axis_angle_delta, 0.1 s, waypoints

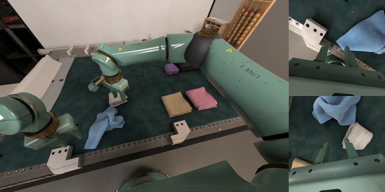R 502 36 916, 0 0 -100, 69 73 0, 42. L 347 231 895, 1 -1 -100, 38 -92 1, 42. Base. Camera 175 -17 1289, 63 -15 -76, -23 -97 0

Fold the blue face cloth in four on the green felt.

right position: 0.9 3.8 -0.9; rotation: 0.00 -0.04 -1.00 10.5; gripper: 4.5
left position: -0.6 -1.1 -3.0; rotation: -0.28 -0.13 0.95 5.9
base: 0.0 0.1 0.0
